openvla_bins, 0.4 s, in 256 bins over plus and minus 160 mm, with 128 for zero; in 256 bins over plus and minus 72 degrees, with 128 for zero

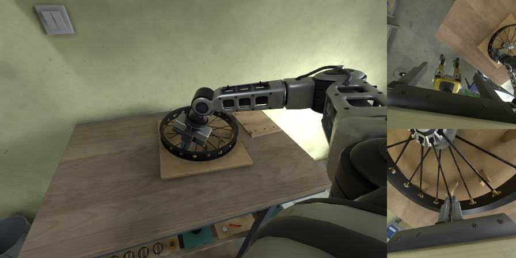R -33 68 600, -30 69 66, 88 47 -9, 4. L -265 -103 126, 0 78 63, 77 -40 49, 110. Base. Head -39 39. Camera 509, 0 -78 -63

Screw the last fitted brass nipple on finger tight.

129 128 127 133 121 134 45 128 128 128 128 128 128 255 128 128 128 128 128
